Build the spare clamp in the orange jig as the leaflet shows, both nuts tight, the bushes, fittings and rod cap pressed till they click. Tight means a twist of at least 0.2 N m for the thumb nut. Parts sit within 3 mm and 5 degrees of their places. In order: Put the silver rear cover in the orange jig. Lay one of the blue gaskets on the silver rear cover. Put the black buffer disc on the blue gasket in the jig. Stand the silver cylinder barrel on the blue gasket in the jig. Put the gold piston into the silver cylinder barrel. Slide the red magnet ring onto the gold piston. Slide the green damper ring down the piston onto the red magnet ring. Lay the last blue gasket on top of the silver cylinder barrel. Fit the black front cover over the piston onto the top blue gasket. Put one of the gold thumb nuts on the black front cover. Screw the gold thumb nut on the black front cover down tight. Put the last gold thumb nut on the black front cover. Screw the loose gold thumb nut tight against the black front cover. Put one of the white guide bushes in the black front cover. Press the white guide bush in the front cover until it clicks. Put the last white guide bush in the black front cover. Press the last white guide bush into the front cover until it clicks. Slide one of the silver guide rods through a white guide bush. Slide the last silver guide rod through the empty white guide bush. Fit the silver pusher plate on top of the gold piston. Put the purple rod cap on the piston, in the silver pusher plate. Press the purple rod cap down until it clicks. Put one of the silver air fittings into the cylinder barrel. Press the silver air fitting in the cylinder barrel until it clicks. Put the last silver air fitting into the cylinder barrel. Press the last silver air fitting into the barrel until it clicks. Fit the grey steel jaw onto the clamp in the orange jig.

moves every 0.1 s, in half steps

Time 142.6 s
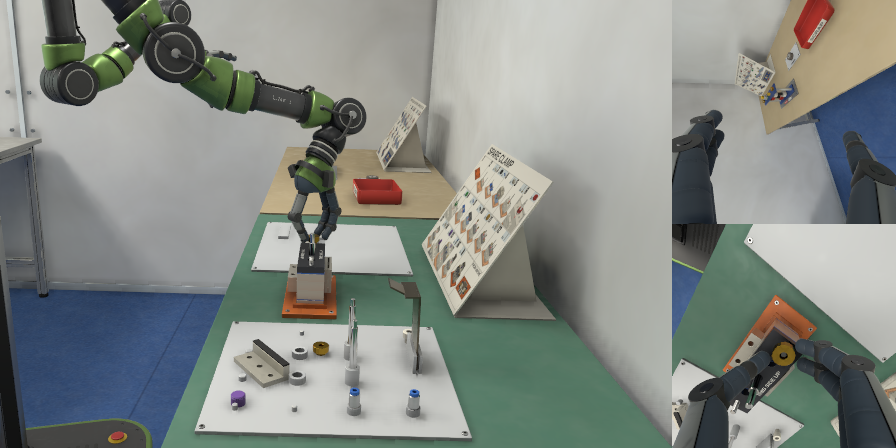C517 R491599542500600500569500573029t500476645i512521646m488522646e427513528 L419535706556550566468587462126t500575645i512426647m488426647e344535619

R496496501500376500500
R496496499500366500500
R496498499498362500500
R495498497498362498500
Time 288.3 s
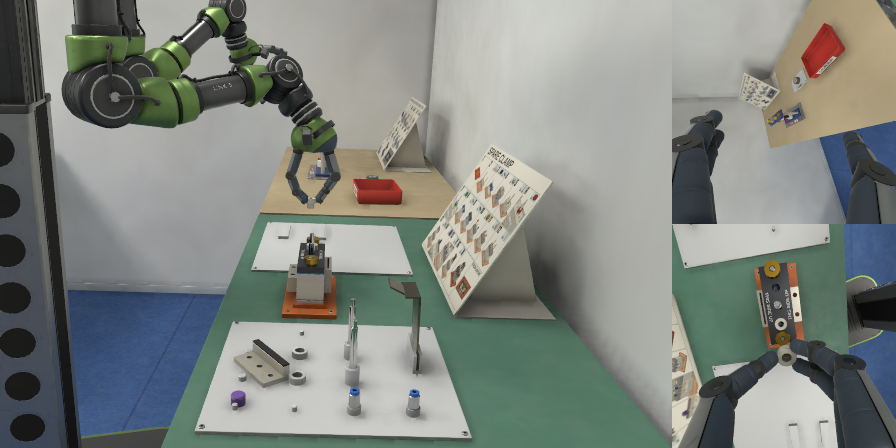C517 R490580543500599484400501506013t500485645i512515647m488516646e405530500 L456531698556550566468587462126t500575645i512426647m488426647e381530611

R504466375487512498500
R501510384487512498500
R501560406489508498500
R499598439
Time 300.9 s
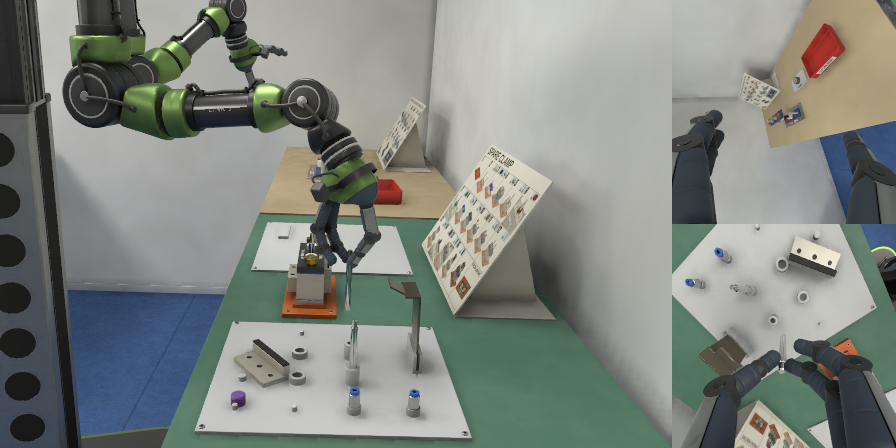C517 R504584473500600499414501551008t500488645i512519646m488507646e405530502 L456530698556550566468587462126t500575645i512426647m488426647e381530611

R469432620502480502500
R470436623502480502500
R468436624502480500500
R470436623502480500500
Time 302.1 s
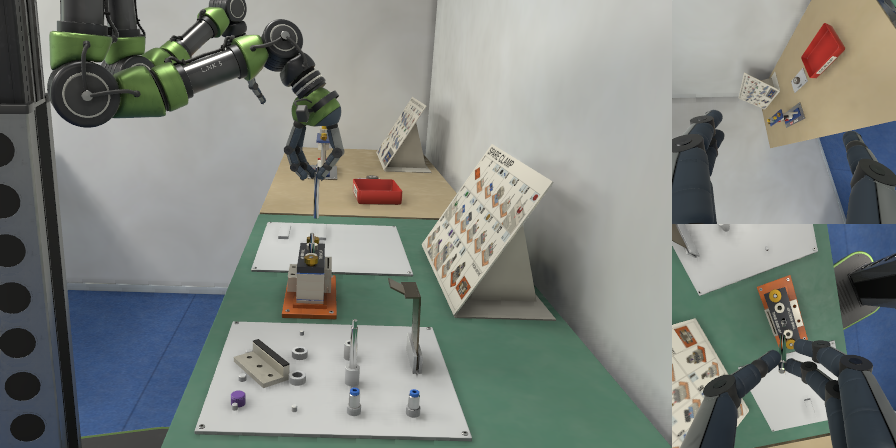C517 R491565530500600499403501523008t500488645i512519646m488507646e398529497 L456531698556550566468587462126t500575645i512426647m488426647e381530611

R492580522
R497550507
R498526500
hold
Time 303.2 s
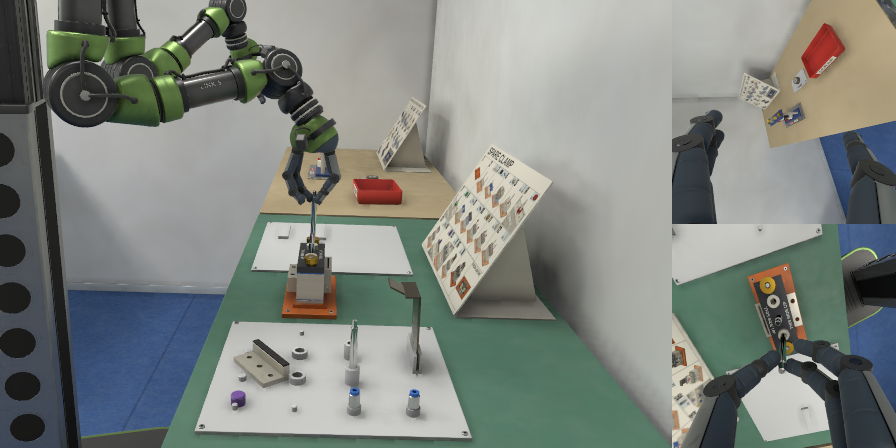C517 R490578534500600500402500520008t500488645i512519646m488507646e397529496 L456531698556550566468587462126t500575645i512426647m488426647e381530611

R494508501
hold
R496506499
R498504498
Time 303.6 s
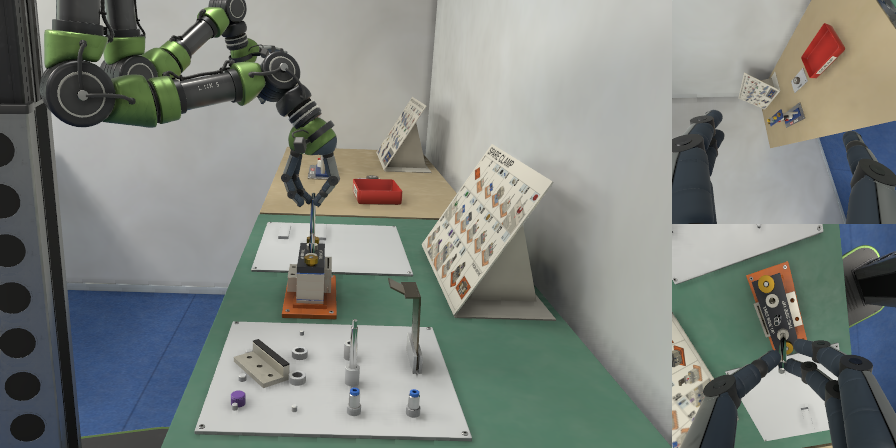C517 R490579534501600501402500520008t500488645i512519646m488507646e396529496 L456531698556550566468587462126t500575645i512426647m488426647e381530611

R498506498
R498508498
R498508498
R498506500
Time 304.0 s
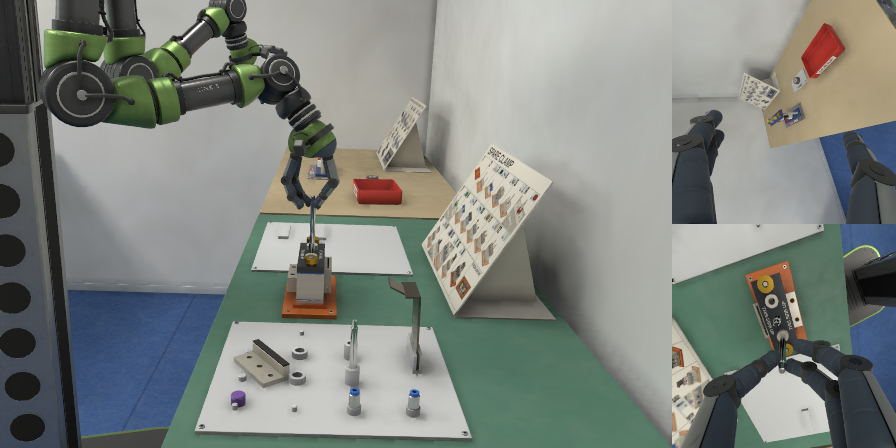C517 R490580534501600501402500520008t500488645i512519646m488507646e396529496 L456531698556550566468587462126t500575645i512426647m488426647e381530611

hold
hold
R500500498
hold
hold
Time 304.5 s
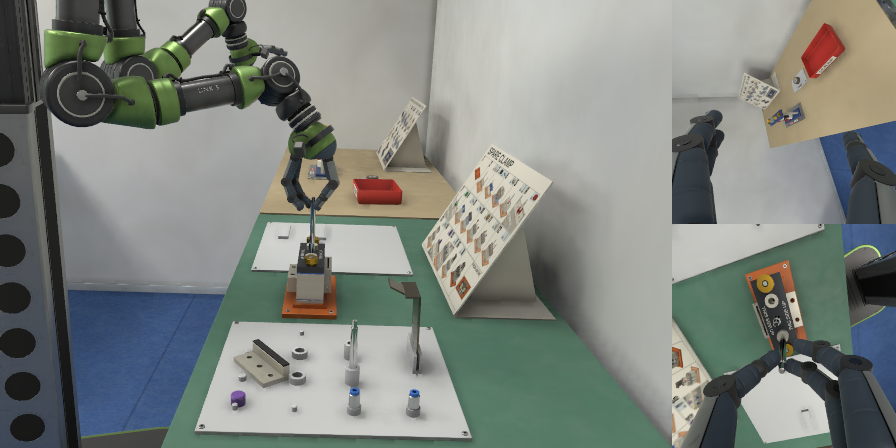C517 R490581534501600501402500520008t500488645i512519646m488507646e396529496 L456531698556550566468587462126t500575645i512426647m488426647e381530611

R498506498
R498514498
R498522498
R498524498
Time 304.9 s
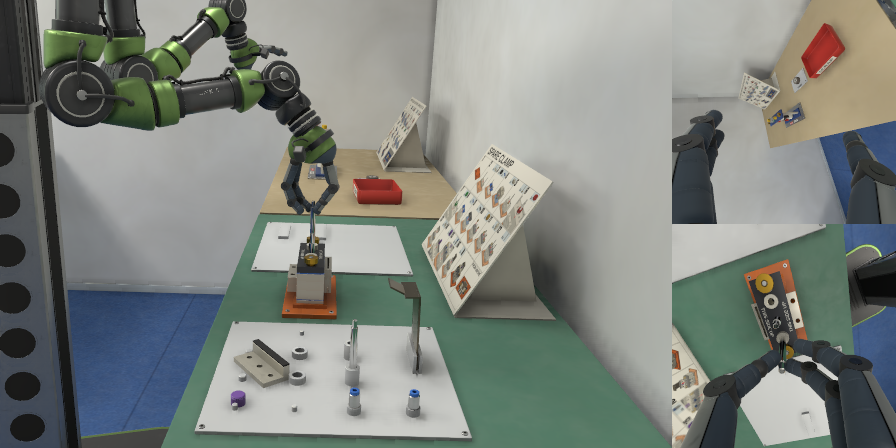C517 R490583534500600501402500520008t500488645i512519646m488507646e396529496 L456531698556550566468587462126t500575645i512426647m488426647e381530611

R498526498
R498530498
R498546500
R498560500
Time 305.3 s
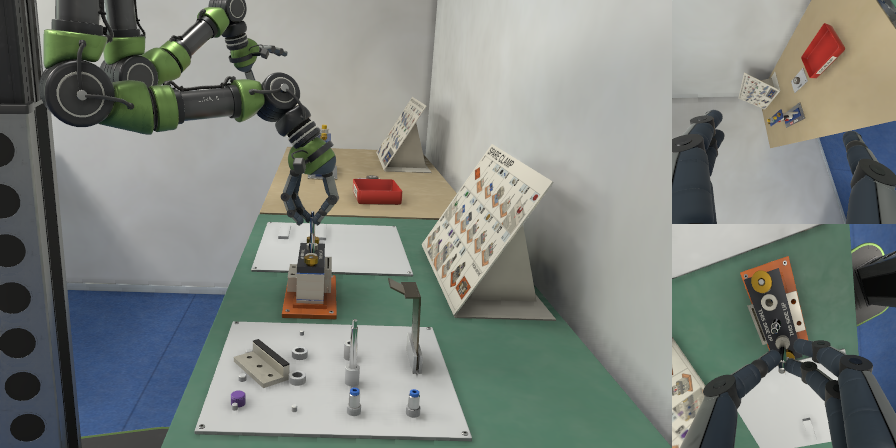C517 R490589534500600501402500520008t500488645i512519646m488507646e396529496 L456531698556550566468587462126t500575645i512426647m488426647e381530611

R498564500500500498500
R500558498
R498538498
R498520498
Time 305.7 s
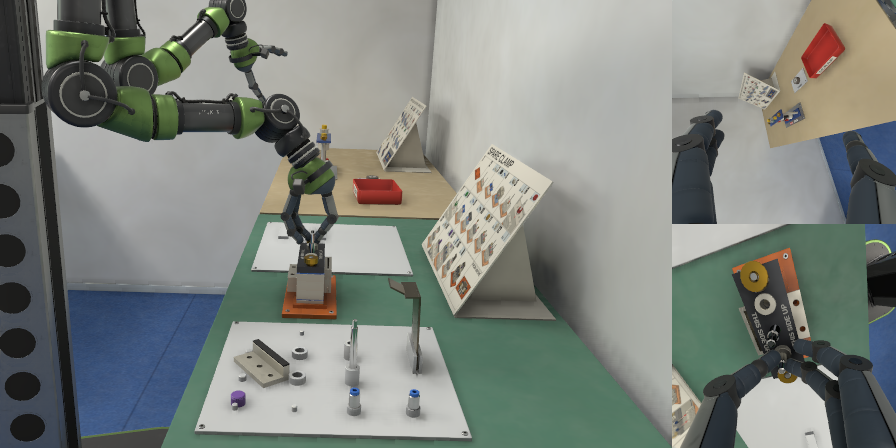C517 R490598534501600500402501520008t500488645i512519646m488507646e397529496 L456531698556550566468587462126t500575645i512426647m488426647e381530611

hold
hold
hold
hold
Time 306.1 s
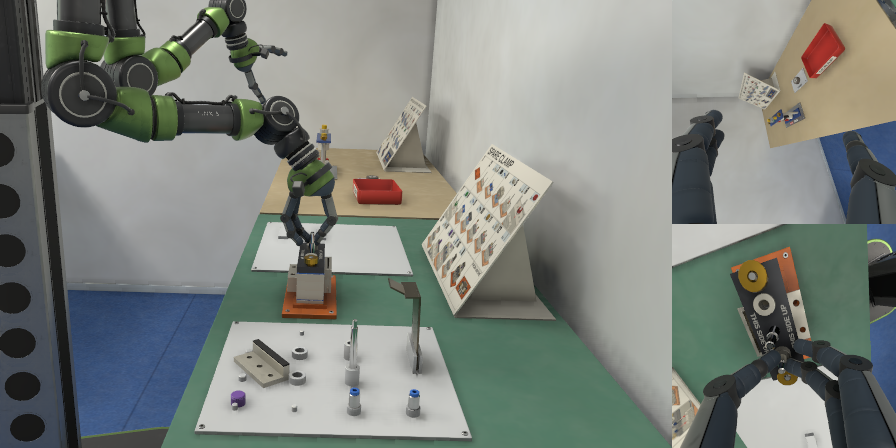C517 R490598534501600500402501520008t500488645i512519646m488507646e397529496 L456531698556550566468587462126t500575645i512426647m488426647e381530611

Rt500499500m500499500
Rt500501500m500499500
Rt500499500i500502500m500501500
Rt500498500i500503500m500503500
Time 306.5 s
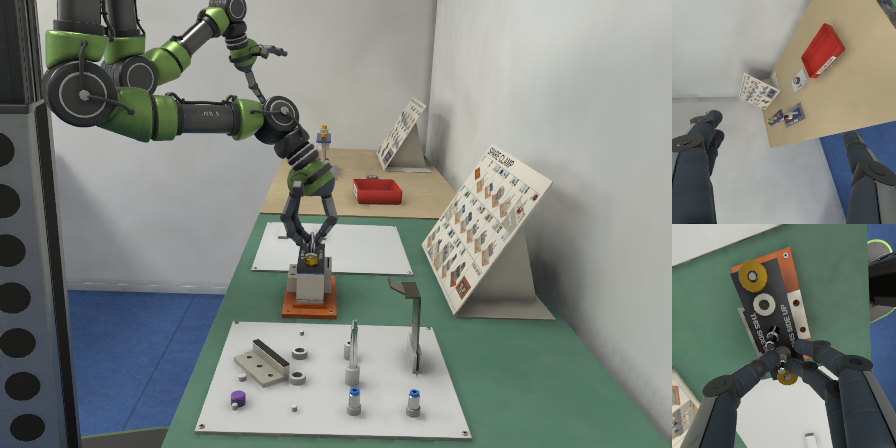C517 R490598534501600500402501520011t500486646i512520646m488508646e397529496 L456531698556550566468587462126t500575645i512426647m488426647e381530611

Ri500501500
Ri500498500
Rt500498500i500495500m500502500
Ri500495500m500505500
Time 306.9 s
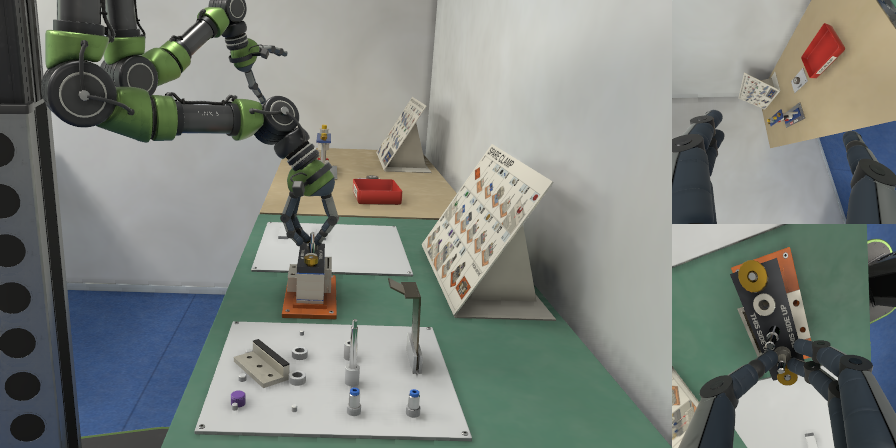C517 R490598534501600500402501520013t500485646i512519646m488511646e397529496 L456531698556550566468587462126t500575645i512426647m488426647e381530611

Rm500505500
R500496498i500499500
R500486498
R500470498500500502500
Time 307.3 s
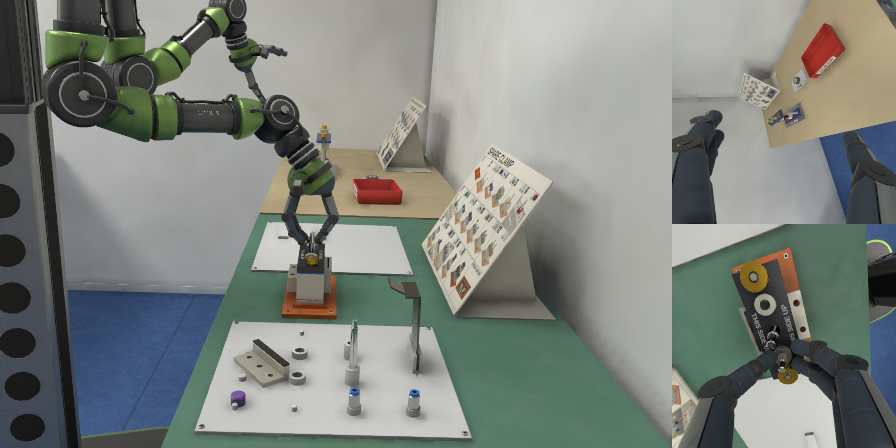C517 R490597534501600500402501520015t500483646i512516646m488515646e397529496 L456531698556550566468587462126t500575645i512426647m488426647e381530611

R498456500m500501500
R498450500
R498460500
R498474498
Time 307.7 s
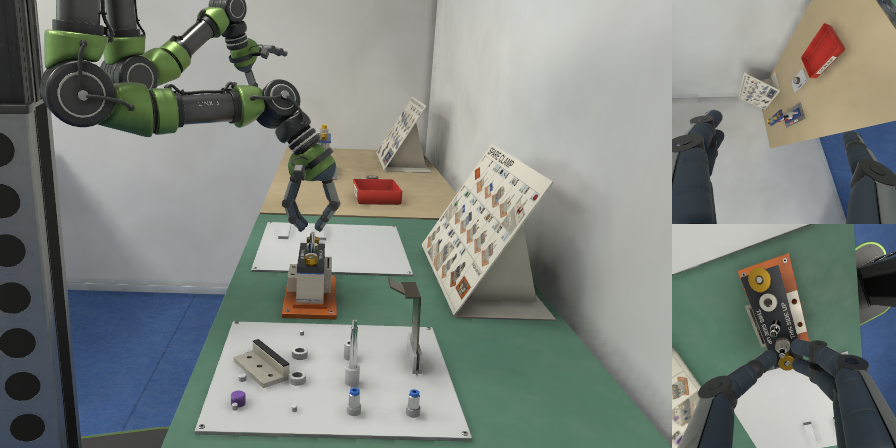C517 R490591534500600501402500520016t500483646i512516646m488516646e397529496 L456531698556550566468587462126t500575645i512426647m488426647e381530611

R498488498498500500500
hold
hold
hold
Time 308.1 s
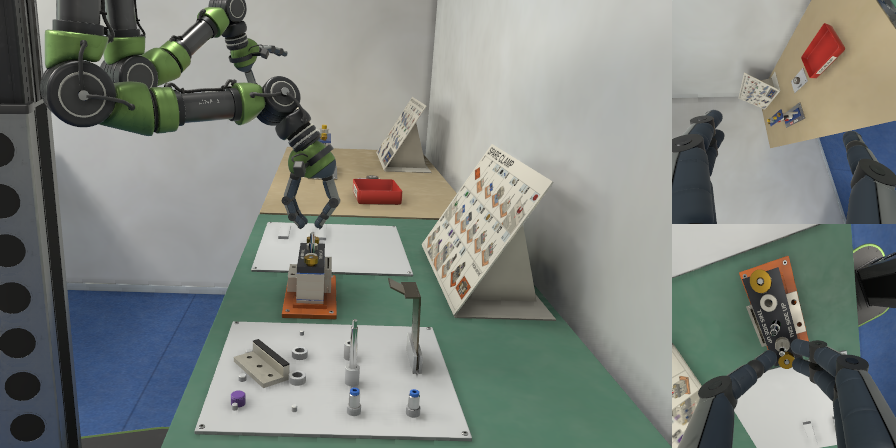C517 R490590534500600500402500520016t500483646i512516646m488516646e397529496 L456531698556550566468587462126t500575645i512426647m488426647e381530611

R504488477500504500500t500496499i500504500m500504500
R509480450500510500500
R517478414500516500500t500497500m500503500
R522484386500520502500
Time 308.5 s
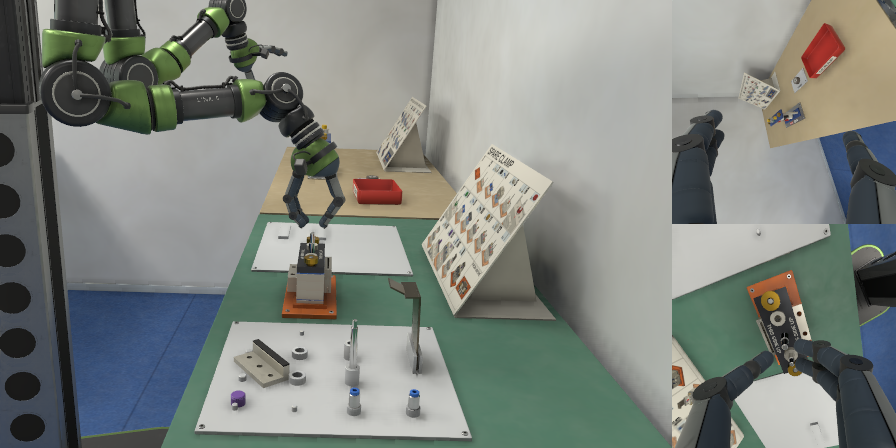C517 R492587526500600500403500525023t500480645i512520646m488519646e395529496 L456531698556550566468587462126t500575645i512426647m488426647e381530611

R527492367500522500500
R527498359500524500500
R529502357500524500500
R529502357500524500500
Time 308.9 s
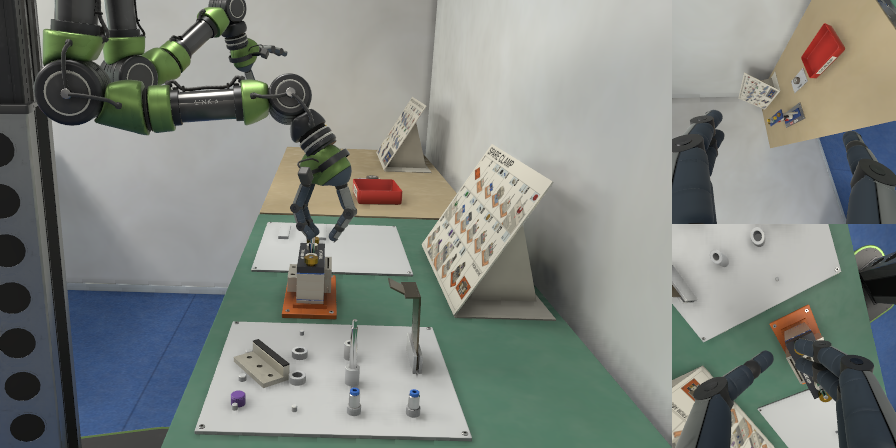C517 R496587503499600501407499538023t500480646i512520646m488519646e394529500 L456531698556550566468587462126t500575645i512426647m488426647e381530611

R529502357498524500500
R529502357498524500500
R527502357498526500500
R529502357498526500500
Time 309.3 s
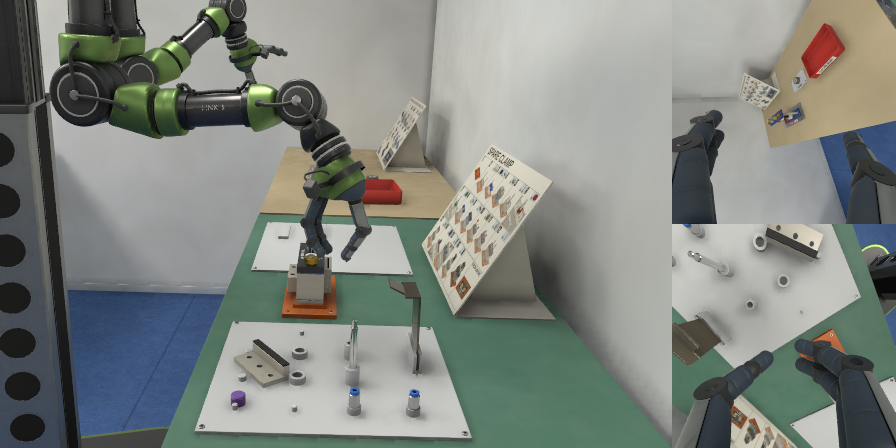C517 R501587481499600501413498550023t500480646i512520646m488519646e400530502 L456531698556550566468587462126t500575645i512426647m488426647e381530611

R529504357498526500500
R529506357498524500500
R527510359498524500500
R526518365498522500500
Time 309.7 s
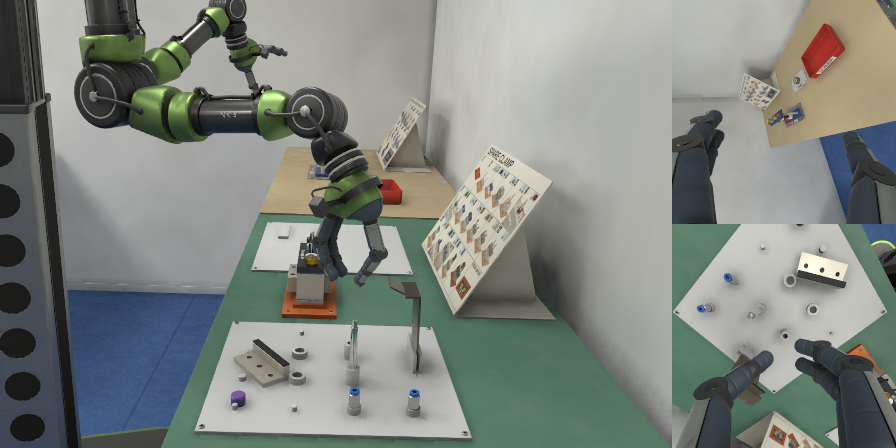C517 R506588460499600502420498560023t500480646i512520646m488519646e411530500 L456531698556550566468587462126t500575645i512426647m488426647e381530611

R520530397498518500500
R512538435
R504530469
R500516488
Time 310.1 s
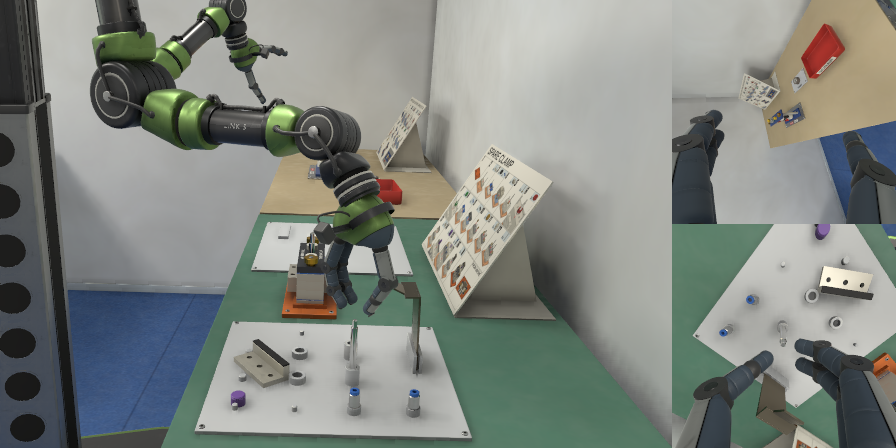C517 R509594447498600501425498566023t500480646i512520646m488519646e419529496 L456530698556550566468587462126t500575645i512426647m488426647e381530611

hold
hold
R498500500
hold
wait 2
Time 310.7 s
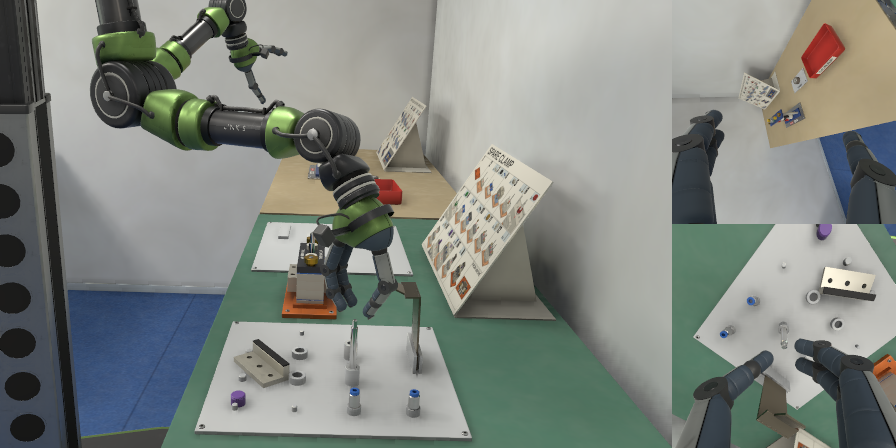C517 R509595446499600501425498566023t500480646i512520646m488519646e419529496 L456530698556550566468587462126t500575645i512426647m488426647e381530611

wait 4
R498498500
hold
hold
R499518504500500498500
R499536506
R497548507
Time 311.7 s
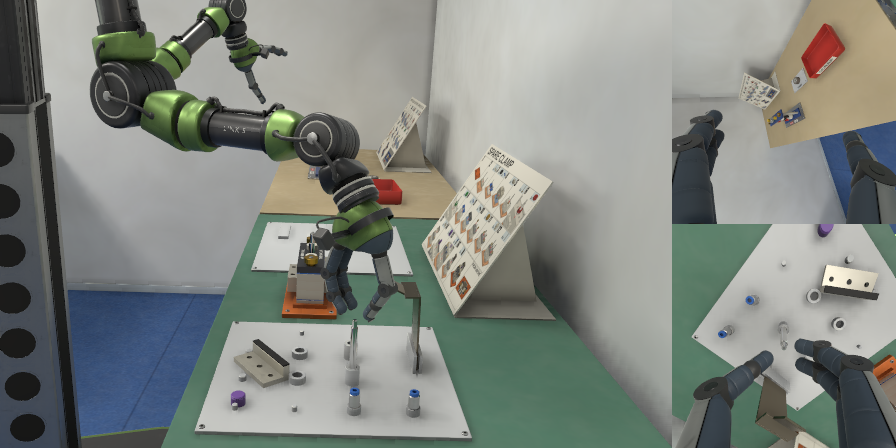C517 R509597447499600501425499566023t500480646i512520646m488519646e419529496 L456530698556550566468587462126t500575645i512426647m488426647e381530611

R499542504498500498500
R498528502
R498514500
R498504500500500498500
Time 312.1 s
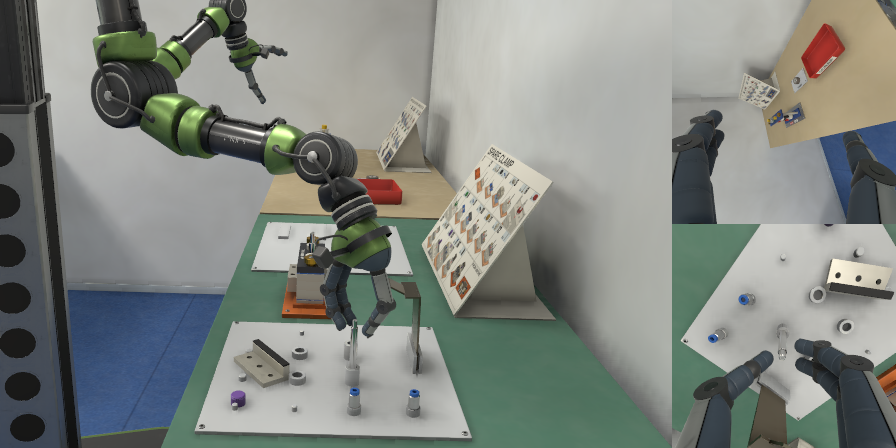C517 R509602447500600500425500566023t500480646i512520646m488519646e419529496 L456530698556550566468587462126t500575645i512426647m488426647e381530611

hold
hold
hold
Rt500508500i500488500
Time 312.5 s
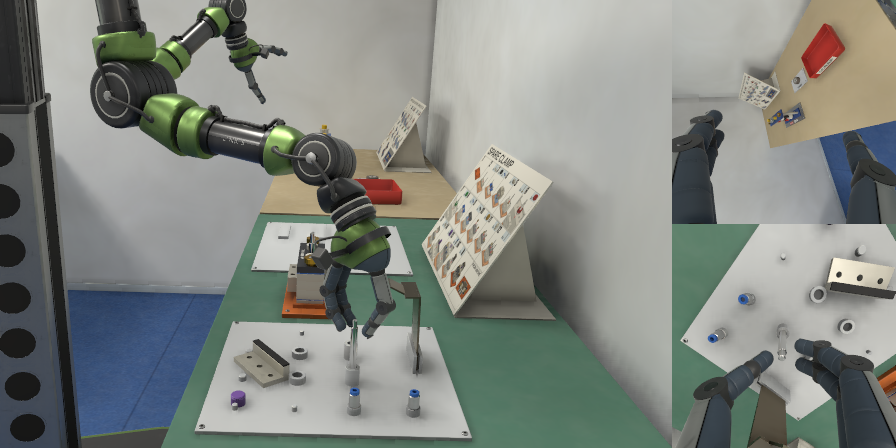C517 R509603448500600500425500566023t500480646i512520646m488519646e419529496 L456530698556550566468587462126t500575645i512426647m488426647e381530611

hold
Ri500488499
Ri500493499
hold
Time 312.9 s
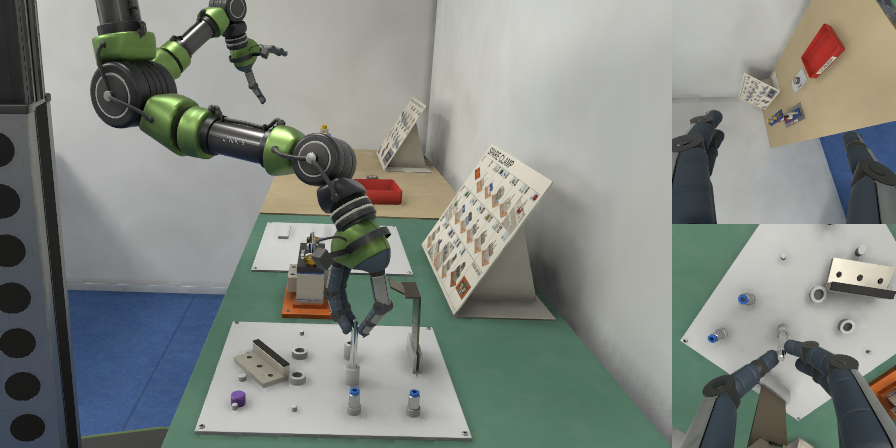C517 R509603448500600500425500566010t500487646i512509646m488519646e419529496 L456530698556550566468587462126t500575645i512426647m488426647e381530611

Rt500502499i500494498
Rt500503499i500493497
Rt500504499i500491497
Ri500490496
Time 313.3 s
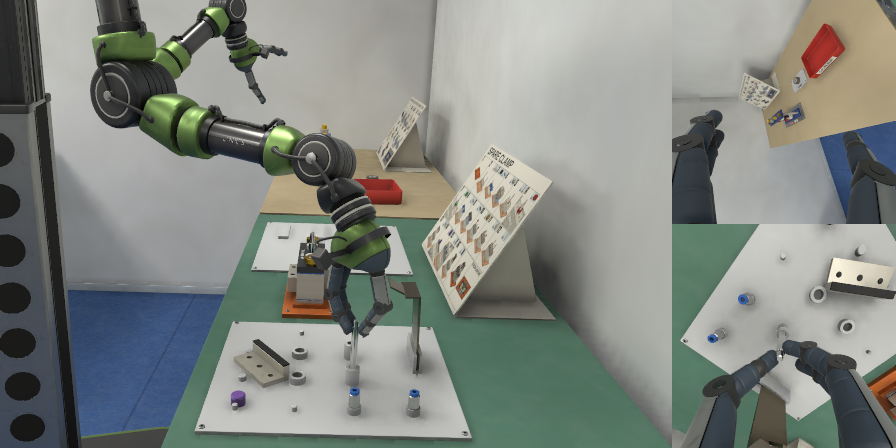C517 R509603448500600500425500566009t500487646i512507646m488519646e419529496 L456530698556550566468587462126t500575645i512426647m488426647e381530611

Rt500505498
Rt500506498i500490495
hold
hold
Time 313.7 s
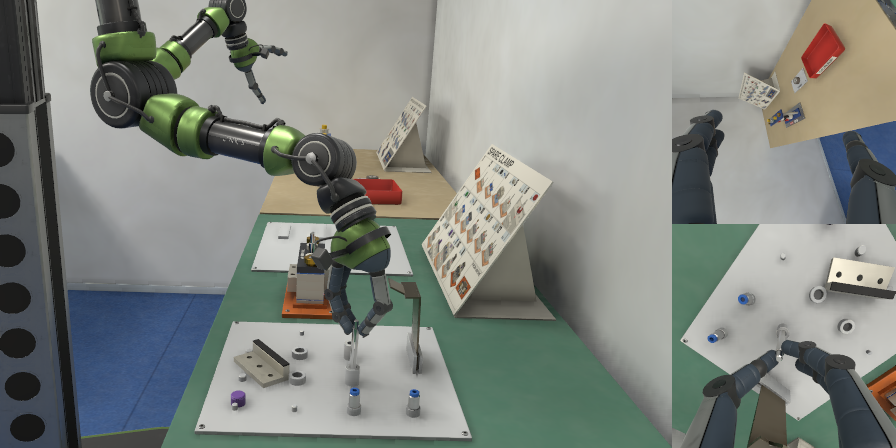C517 R509603448500600500425500566009t500487646i512506646m488519646e419529496 L456530698556550566468587462126t500575645i512426647m488426647e381530611

R498480500
R498460500
R498444500
R496436503
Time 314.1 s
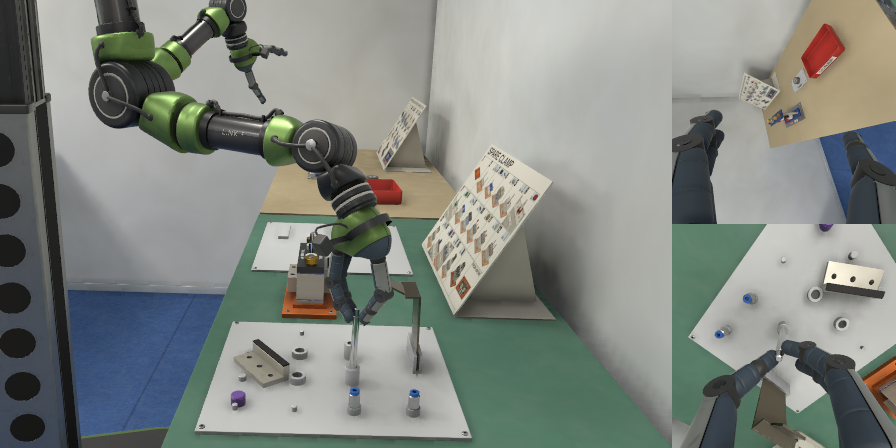C517 R509597448500600500425500566009t500487646i512506646m488519646e418529496 L456530698556550566468587462126t500575645i512426647m488426647e381530611

R493430518500496500500
R489424539500490500500
R481430573500482500500
R474440602500474500500
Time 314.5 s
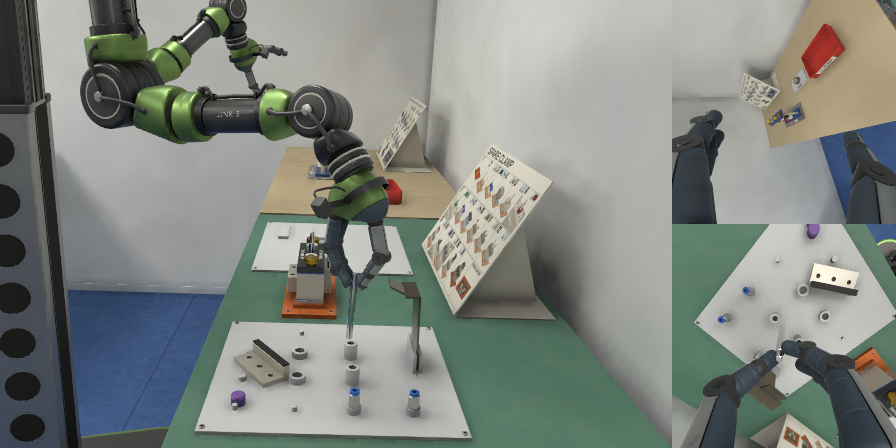C517 R507586455500600500421501562009t500487646i512506646m488519646e414530498 L456530698556550566468587462126t500575645i512426647m488426647e381530611

R468454624500468502500
R468462634500466502500
R466470636502464502500
R466474638502464500500
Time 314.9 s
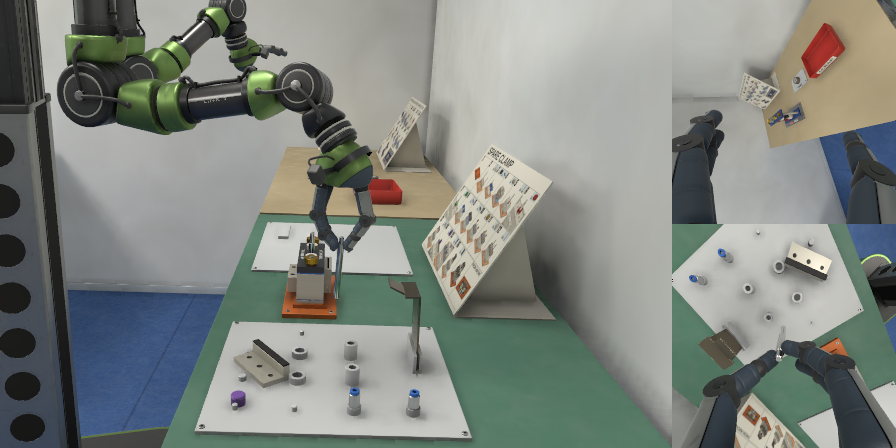C517 R502580476500600499411500546009t500487646i512506646m488519646e403530502 L456531698556550566468587462126t500575645i512426647m488426647e381530611

R466476636502464500500
R464476639502464500500
R464476639502466500500
R466476638502464500500
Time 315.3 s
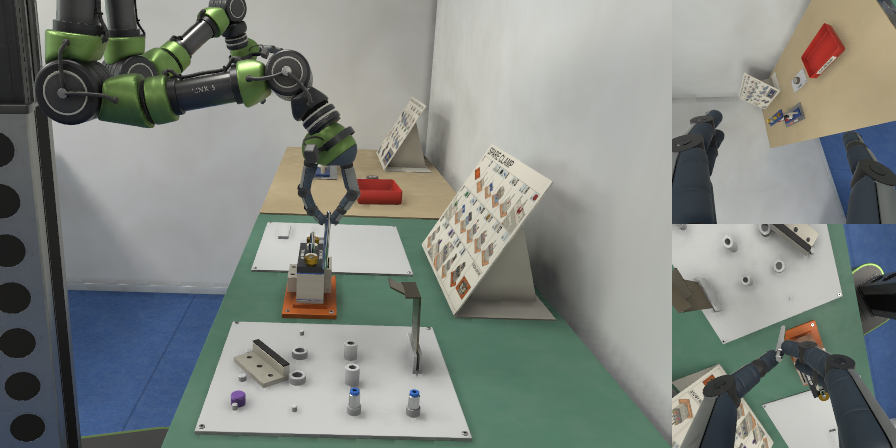C517 R497576499500600499404501527009t500487646i512506646m488519646e394529501 L456531698556550566468587462126t500575645i512426647m488426647e381530611

R466482638502464502500
R467490630502466502500
R474508602502474502500
R482522568502482500500
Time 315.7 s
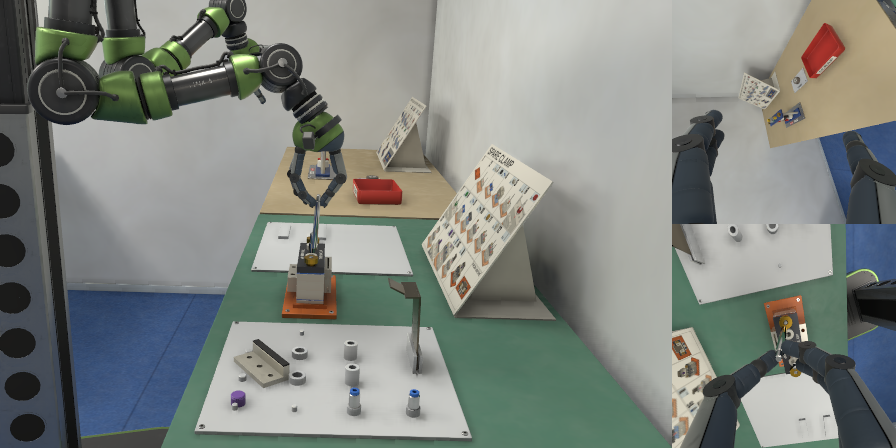C517 R492574517500600499401500511009t500487646i512506646m488519646e392529497 L456531698556550566468587462126t500575645i512426647m488426647e382530611

R490524536
hold
hold
hold
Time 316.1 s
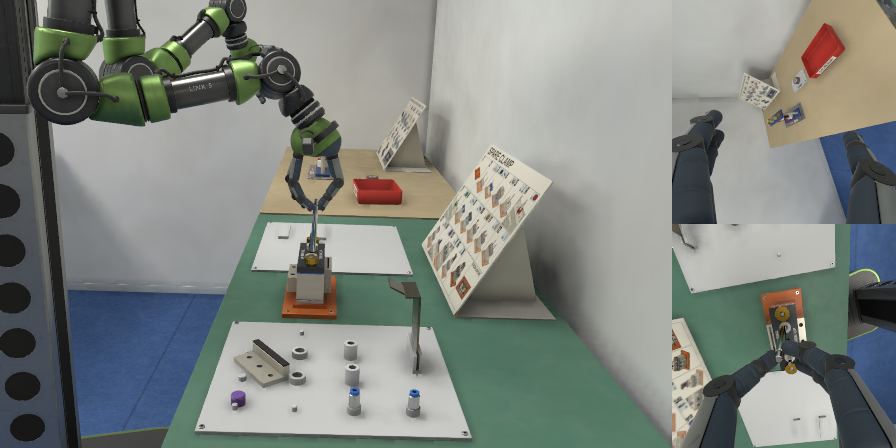C517 R491577521500600499400500507009t500487646i512506646m488519646e392529496 L456531698556550566468587462126t500575645i512426647m488426647e381530611

hold
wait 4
R494502499502500498500
R489504498503500495500
R487506498505500493500
